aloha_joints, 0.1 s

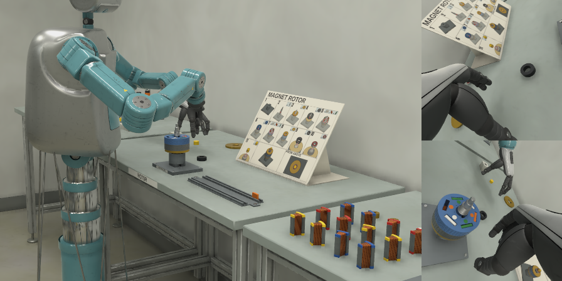R joints 54 35 -53 110 73 -74 -19, 425 -75 147, 1 -1 -100, 20 98 0, 30, tips 15 16 124, 15 78 126, 6 44 74. L joints 31 61 -46 129 37 -65 40, 409 229 93, 0 0 -100, -94 34 0, 96, tips 15 13 123, 22 -106 124, 4 -106 125. Torso joints 370. Base. Camera 430 -2203 551, 2 98 -20, 100 -2 1
[0.533, 1.070, -0.799, 2.258, 0.646, -1.126, 0.701, 1.00, 0.015, 0.013, 0.123, 0.022, -0.106, 0.124, 0.004, -0.106, 0.125, 0.946, 0.613, -0.932, 1.917, 1.273, -1.290, -0.335, 0.31, 0.015, 0.016, 0.124, 0.015, 0.078, 0.126, 0.006, 0.044, 0.074, 0.370, 0.000, 0.000, 0.000]

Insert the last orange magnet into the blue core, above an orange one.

[0.533, 1.069, -0.800, 2.258, 0.645, -1.128, 0.701, 1.00, 0.015, 0.013, 0.123, 0.022, -0.107, 0.124, 0.004, -0.106, 0.125, 0.879, 0.719, -0.875, 1.961, 1.123, -1.232, -0.086, 0.31, 0.015, 0.016, 0.124, 0.015, 0.078, 0.126, 0.006, 0.044, 0.074, 0.370, 0.000, 0.000, 0.000]
